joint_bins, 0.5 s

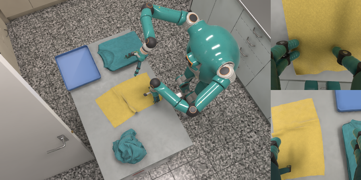R joints 114 60 -71 106 -108 85 -16, 582 -114 259, 61 0 -79, -1 -100 -1, 126, tips 0 -75 146, 12 74 146, -12 74 146. L joints 83 39 -58 94 -105 98 -23, 492 75 17, 0 0 -100, -1 -100 0, 59, tips 0 39 145, 12 -38 146, -12 -38 146. Torso joints 447. Base. Camera 909 681 1794, -16 -37 -92, -91 42 -1

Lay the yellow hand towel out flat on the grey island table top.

128 128 128 128 128 128 128 255 128 128 128 128 128 128 128 128 128 123 135 129 151 129 131 143 121 128 128 128 128 128 128 128 128 129 128 128 128 128
